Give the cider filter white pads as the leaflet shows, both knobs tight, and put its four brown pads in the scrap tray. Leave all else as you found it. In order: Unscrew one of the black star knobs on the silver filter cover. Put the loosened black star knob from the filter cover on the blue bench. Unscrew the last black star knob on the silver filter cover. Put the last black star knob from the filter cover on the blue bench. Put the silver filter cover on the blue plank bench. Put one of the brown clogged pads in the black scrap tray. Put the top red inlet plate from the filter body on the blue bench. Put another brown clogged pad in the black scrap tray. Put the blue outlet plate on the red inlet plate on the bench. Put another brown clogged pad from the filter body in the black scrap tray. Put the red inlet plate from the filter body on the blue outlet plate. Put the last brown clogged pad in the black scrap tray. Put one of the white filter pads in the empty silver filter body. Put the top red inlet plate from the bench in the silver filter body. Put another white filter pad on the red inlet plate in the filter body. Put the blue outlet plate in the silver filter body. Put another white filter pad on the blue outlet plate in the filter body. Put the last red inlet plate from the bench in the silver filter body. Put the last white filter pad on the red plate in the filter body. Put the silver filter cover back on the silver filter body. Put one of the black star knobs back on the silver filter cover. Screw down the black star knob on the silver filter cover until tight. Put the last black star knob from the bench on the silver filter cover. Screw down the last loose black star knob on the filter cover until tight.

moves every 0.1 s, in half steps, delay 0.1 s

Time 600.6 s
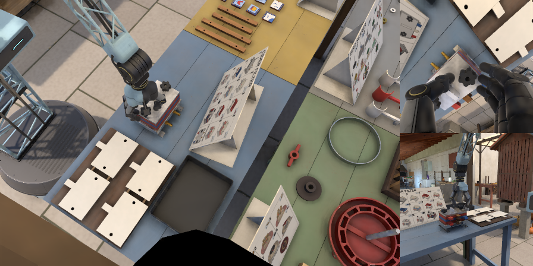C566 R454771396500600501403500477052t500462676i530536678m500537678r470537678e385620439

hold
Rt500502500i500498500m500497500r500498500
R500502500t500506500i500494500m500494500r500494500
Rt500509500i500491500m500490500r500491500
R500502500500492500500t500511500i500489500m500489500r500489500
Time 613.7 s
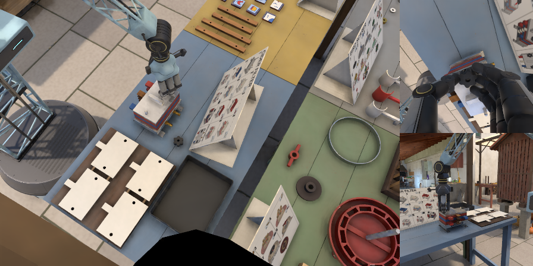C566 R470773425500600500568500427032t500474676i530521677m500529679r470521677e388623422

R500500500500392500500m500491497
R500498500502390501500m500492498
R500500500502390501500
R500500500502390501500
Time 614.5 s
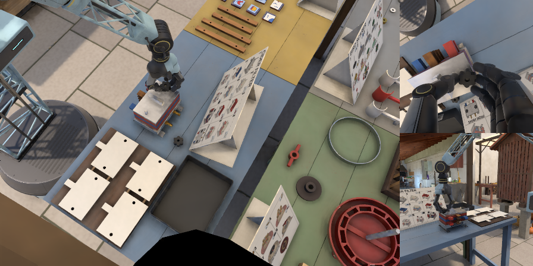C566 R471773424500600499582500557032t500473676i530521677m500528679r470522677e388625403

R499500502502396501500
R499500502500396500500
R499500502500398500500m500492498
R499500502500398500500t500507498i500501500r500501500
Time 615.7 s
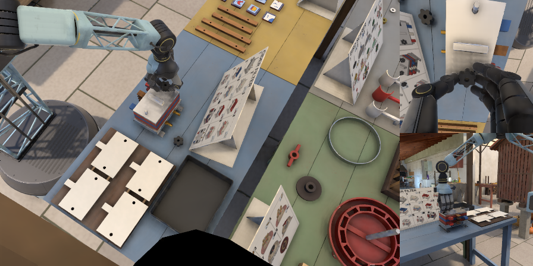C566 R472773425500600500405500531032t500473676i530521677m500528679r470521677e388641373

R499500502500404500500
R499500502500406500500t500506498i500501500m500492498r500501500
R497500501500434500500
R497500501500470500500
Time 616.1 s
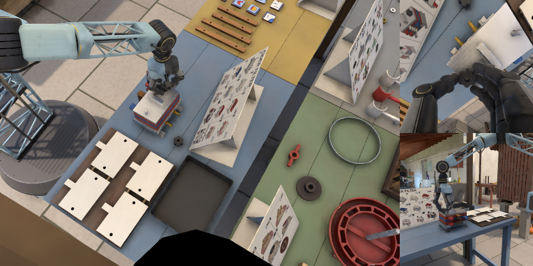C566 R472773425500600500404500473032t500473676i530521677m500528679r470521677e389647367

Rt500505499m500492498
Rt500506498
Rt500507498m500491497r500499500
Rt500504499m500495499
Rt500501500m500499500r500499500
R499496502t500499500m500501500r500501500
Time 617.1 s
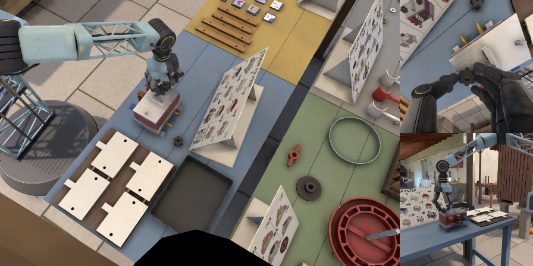C566 R471771425500600500404500473037t500471676i530523677m500530679r470523677e388645368

R501490498500592500500t500492499i500509500m500507499r500509500e496468529
R499494497500596500500t500489499i500512501m500509499r500512501
R499498497500596500500t500492500m500506499
R498498499500598500500t500496500i500506501m500501500
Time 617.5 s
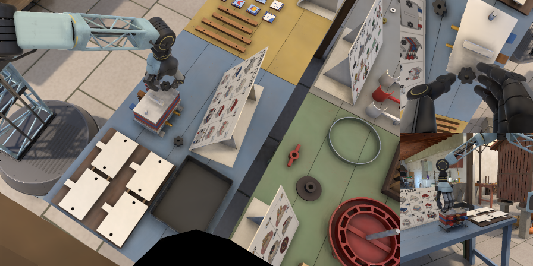C566 R471770425500600500408500538054t500461676i530534678m500539678r470534678e387639374

R500500500500598500500m500498500
R498500499500598500500t500501500
R498500499500598500500r500501500
R500498500500600500500e499476537
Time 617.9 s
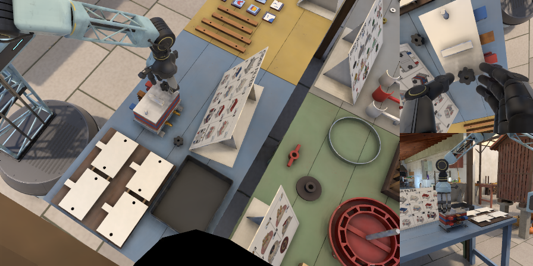C566 R471770425500600500453500589053t500461676i530536678m500537678r470536678e387632383

R498498499500600500500
R499498497500602500500
R497498501500602500500
R499500502500602500500
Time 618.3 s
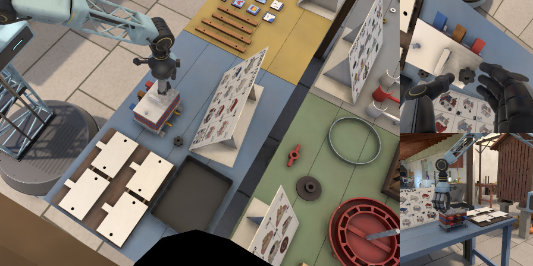C566 R471770424500600500514500599052t500461676i530536678m500537678r470536678e387629389

R497500501500602500500
R497500501500602500500
R497498501500604500500
R500500500500604500500
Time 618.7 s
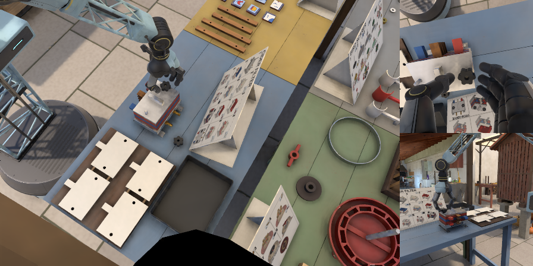C566 R470770425500600500582500557052t500461676i530536678m500537678r470536678e387624402

R500500500500606500500
R499498502500606500500
R499498502500608500500
R499500502500608500500
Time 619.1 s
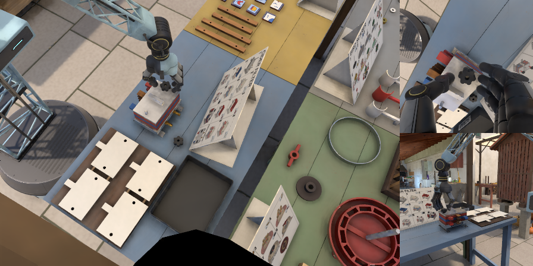C566 R470770425500600500599500486052t500461676i530536678m500537678r470536678e387622413

R500500500500606500500
R500500500500606500500e501498547
R500502500500608500500
R500508500500608500500
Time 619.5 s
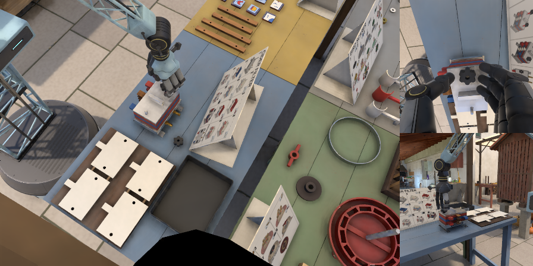C566 R471770425500600501562501421052t500461676i530536678m500537678r470536678e387621423

R501510503499606502500
R502510501499606502500
R500508500498588499500
R498504499498548499500
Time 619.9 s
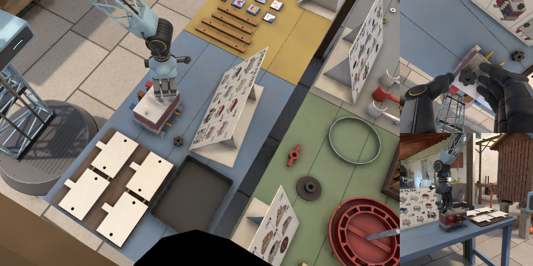C566 R471772426500600501495501400052t500461676i530536678m500537678r470536678e388623433

hold
hold
R501500498
R500500500500500500500t500501500i500498500m500498500r500499500
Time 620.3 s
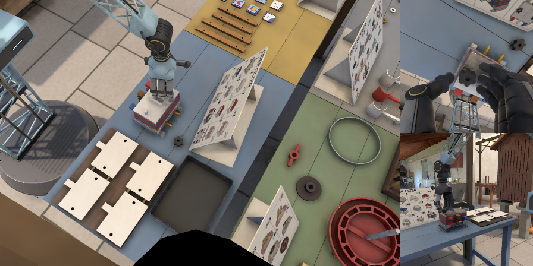C566 R471772426500600500489500401052t500461676i530536678m500537678r470536678e388623434

Rt500505500i500495500m500495500r500495500
R500502500t500508500i500492500m500492500r500492500
R500502500t500511500i500489500m500489500r500489500
R500502500500494500500t500510500i500495500m500495500r500495500
R498502499500462500500t500505500i500495500m500499500r500495500
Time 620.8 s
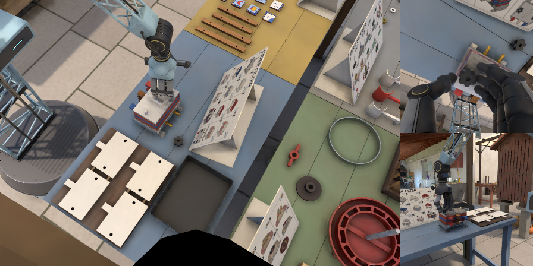C566 R471772426500600500489500401037t500469676i530527678m500530679r470528678e388623434

R497502501500422500500t500501500i500499500m500498499r500499500
R498500499500398500500t500507498i500495499m500493498r500496499
R500500500500392500500t500514495i500492498m500488497r500493498
R500500500502392501500t500517494i500491497m500488497r500492497
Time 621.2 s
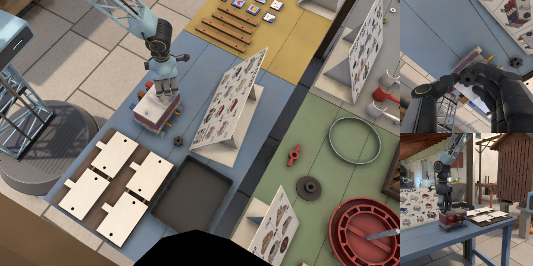C566 R470773425500600500541500409034t500473676i530524678m500529678r470525678e388622426

R501500498502392501500i500493498m500487497r500493498e500502436
R501500498502392501500t500512496m500486497
R501500498502392501500t500510496i500499500m500487497r500499500
R501500498502392501500t500508498i500502501m500489498r500501501
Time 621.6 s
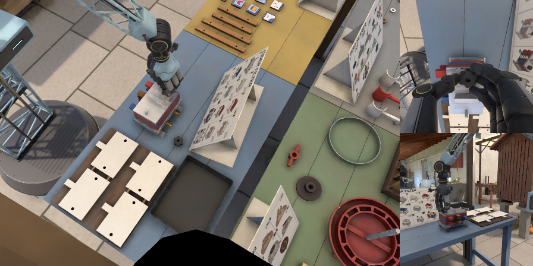C566 R470773425499600499593500463031t500475675i530516675m500530678r470517675e388623415

R503500499502394501500t500507498m500490498r500502501
R502500501500394500500t500506498i500503501m500491498r500502501
R502500501500394500500r500502501
R502500501502394501500t500506499r500502501
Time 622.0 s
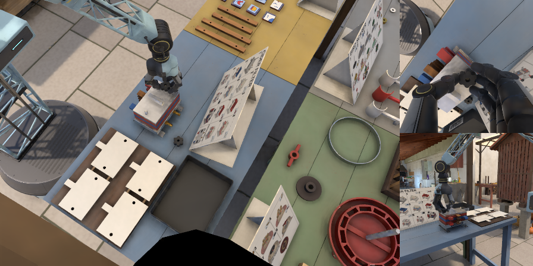C566 R470772425500600499596501527032t500474675i530517676m500529678r470518676e388624407

R502500501502396501500i500501500
R502500501502396501500t500506498
R499500502500396500500e501522444
R499502502500396500500t500506498i500501501m500493499r500501500
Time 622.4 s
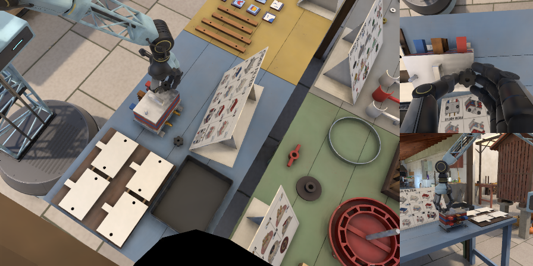C566 R471772424500600500545500589032t500473676i530519677m500528678r470520677e388628394

R499500502502398501500
R499500502502398501500
R499502502500398500500m500493498
R499502502500400500500
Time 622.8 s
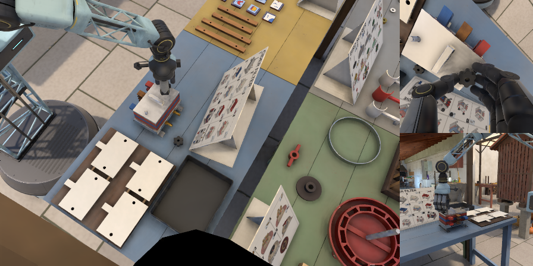C566 R471772424500600500483500599032t500473676i530520677m500528679r470521677e388632386

R499502502500402500500
R499502502500402500500
R499502502500402500500
R499500502499402502500e502536457
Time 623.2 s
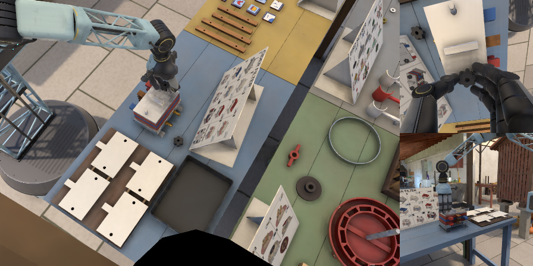C566 R472772425501600500418501558032t500473676i530520678m500528678r470521677e388639376

R499500502499404502500
R499500502502404501500
R498500504502404501500
R497500503500412500500
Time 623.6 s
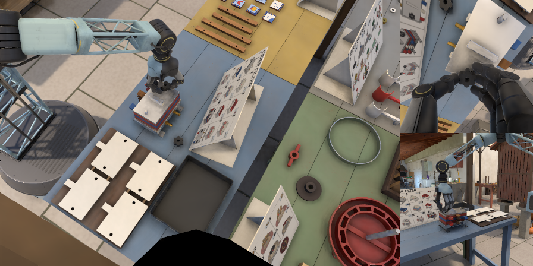C566 R472772425500600500400500493032t500473676i530520678m500528678r470521677e388646368

R497500501500442500500
hold
hold
hold
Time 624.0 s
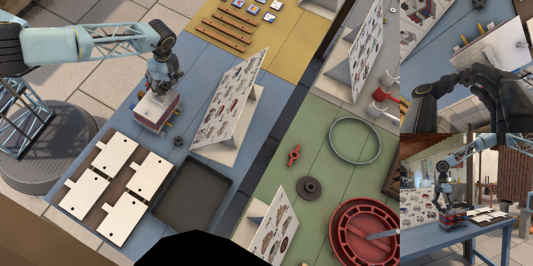C566 R472772425500600500408500460032t500473676i530520678m500528678r470521677e388648366

Rt500503499m500497499
R497498501t500499500m500499500
R497494501i500501500m500501500r500501500
R500490500500506500500t500499500
R500488500500538500500i500502500m500501500r500502500e496486509
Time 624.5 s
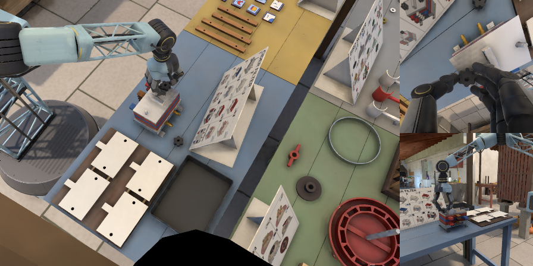C566 R471771425500600500408500461035t500471676i530520678m500530679r470521677e388647366

R500488500500572500500t500499500i500502500m500501500r500502500e495474520
R500490500500592500500t500495500i500506500m500505500r500506500e496466529
R501492498500596500500t500491499i500512500m500508499r500511500e498464534
R499498497500596500500t500487500i500514501m500510499r500512501e499468537
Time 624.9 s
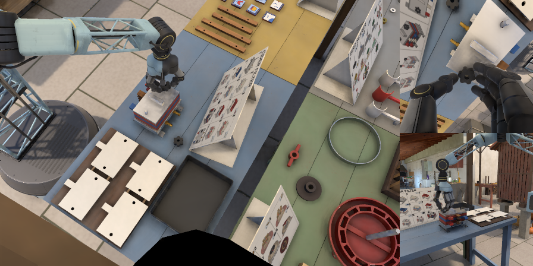C566 R471769425500600500401500517044t500467676i530526678m500534679r470527677e387641371

R499500497500596500500t500492500m500505499r500509501
R498500499500598500500t500497500m500501500r500505501
R498498499500598500500t500501500i500502500m500497500
R498498499500598500500
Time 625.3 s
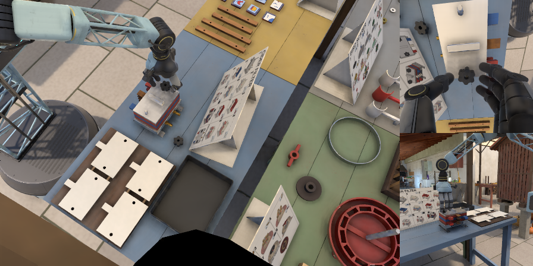C566 R471770425500600500428500570056t500460676i530536678m500539678r470535678e387636377

R498500499499598502500r500501500
R498500499499600502500e501476542
R498500499500602500500
R498498499500604500500
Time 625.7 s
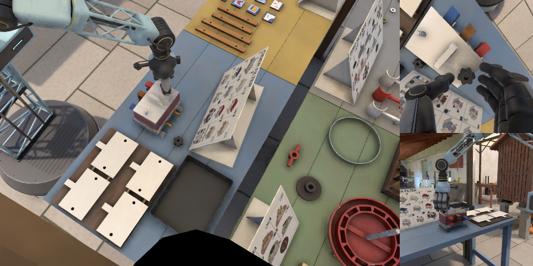C566 R471770424500600500500500600053t500461676i530536678m500537678r470536678e387629388

R497498501500604500500
R499500502500602500500
R497500501500602500500
R498498499500602500500
